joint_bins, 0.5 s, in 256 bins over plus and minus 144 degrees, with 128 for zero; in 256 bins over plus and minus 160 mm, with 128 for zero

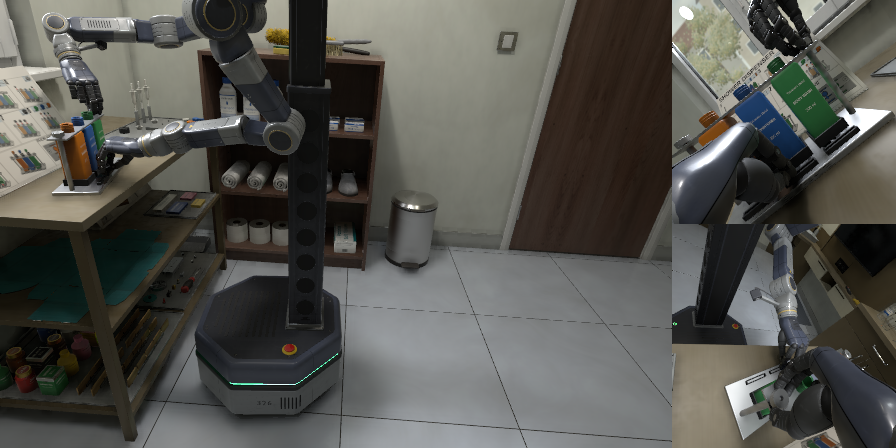R joints 17 78 -80 47 110 -99 -103, 520 -84 924, 0 0 -100, -70 71 0, 20, tips 14 29 125, 24 64 125, 6 63 126, -10 40 66, -21 39 59. L joints 30 -28 -44 98 -87 -14 71, 439 51 790, 58 -2 -82, -82 2 -58, 0, tips 12 -48 121, 21 -49 125, 4 -53 127, -12 -47 121, -28 -49 110. Torso joints 577. Base. Camera -144 1173 1199, -5 -89 -45, -100 3 5

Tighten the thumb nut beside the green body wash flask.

146 125 123 156 117 158 180 4 130 144 122 127 119 125 127 120 125 128 128 124 129 128 126 128 128 128 128 128 128 128 0 128 128 128 128 128 128 128 128 128 128 128 128 128 128 128 128 128 128 128
